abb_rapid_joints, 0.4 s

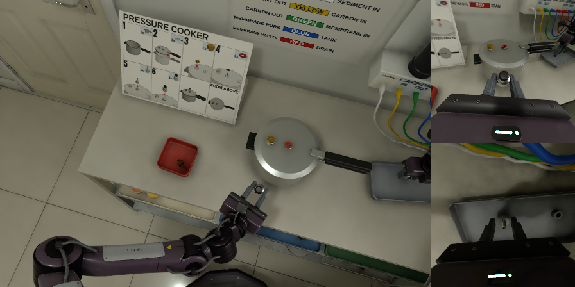R joints 77 51 -123 33 -56 29 92, 489 -606 855, 0 1 -100, -14 -99 0, 34. L joints 57 30 -108 112 26 -45 -121, 458 -105 976, 70 -58 -43, -64 -77 1, 28. Torso joints 816. Camera 259 37 1912, 35 -3 -94, -8 -100 0
T_ROB_R: MoveAbsJ [77.0,51.1,-122.5,33.1,-56.2,29.2,91.6], vmax, fine, tool0;
T_ROB_R: g_MoveTo 34.5;
T_ROB_L: MoveAbsJ [56.9,29.9,-108.0,111.7,25.6,-44.7,-120.9], vmax, fine, tool0;
T_ROB_L: g_MoveTo 27.6;
Set_torso [816.0];

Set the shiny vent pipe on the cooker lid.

T_ROB_R: MoveAbsJ [76.3,50.5,-122.6,32.4,-55.8,29.1,92.0], vmax, fine, tool0;
T_ROB_R: g_MoveTo 29.9;
T_ROB_L: MoveAbsJ [56.9,29.9,-108.0,111.7,25.6,-44.7,-121.0], vmax, fine, tool0;
T_ROB_L: g_MoveTo 19.7;
